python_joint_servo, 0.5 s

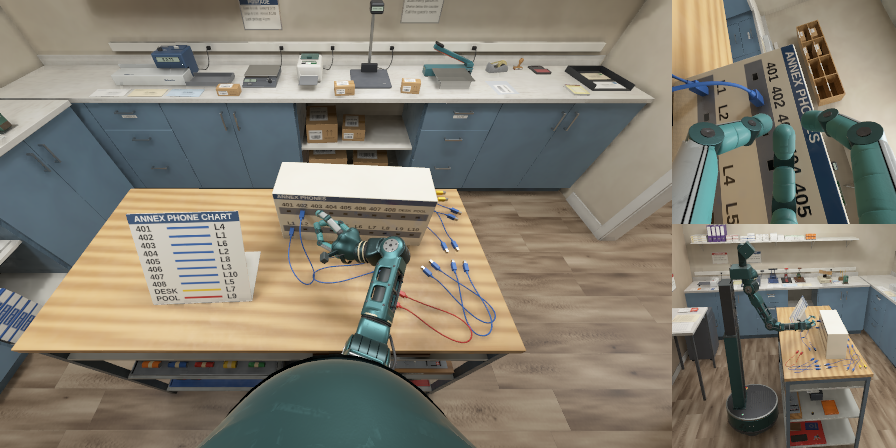R joints 20 21 79 65 -96 -28, 619 41 189, 77 64 2, 45 -56 69, 24, tips 0 -22 153, 24 14 153, 10 -6 134. Torso joints 790. Base. Head 0 50. Camera 107 0 781, 64 0 -77, 0 -100 0
arm.servo_j([0.357, 0.374, 1.379, 1.139, -1.671, -0.488])
arm.gripper.move(0.024)
arm.move_thumb(0.000, -0.022, 0.153)
arm.move_index(0.024, 0.014, 0.153)
arm.move_middle(0.010, -0.006, 0.134)
torso.move(0.790)
base.move(0.000, 0.000, 0.000)
head.move(0.000, 0.872)

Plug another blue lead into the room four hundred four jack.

arm.servo_j([0.342, 0.420, 1.443, 0.851, -1.823, -0.294])
arm.move_index(0.025, 0.015, 0.154)
